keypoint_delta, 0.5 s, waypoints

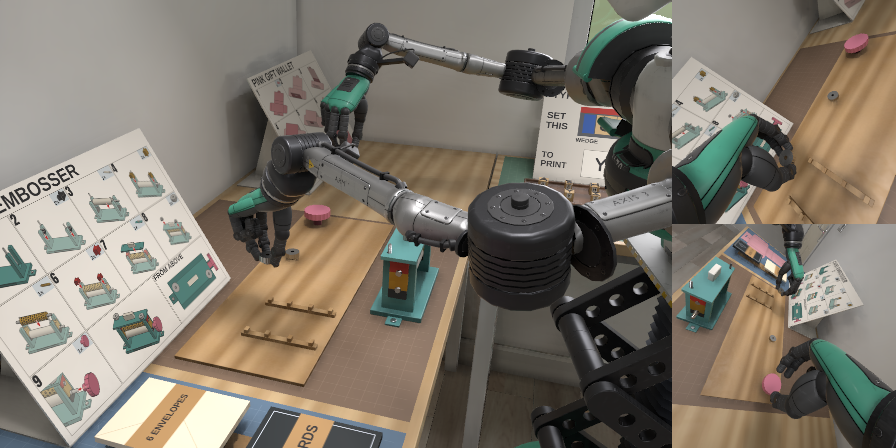R 29 381 1203, 0 100 -1, -58 -1 -81, 28, tips 15 25 124, 23 69 126, 6 68 126, -10 40 66, -21 39 60. L -102 448 855, -1 100 0, 67 0 -75, 18, tips 15 -30 124, 24 -63 126, 6 -63 125, -10 -42 56, -22 -42 51. Base. Camera 1295, 0 42 91, 100 -1 0

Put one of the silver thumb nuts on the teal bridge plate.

R500500500497500497503500504t499499500i500500500m500500500r500500499l500500500 L604461551496499517506500482t502478493i498512496m500509497r500499500l501501500 B500500500
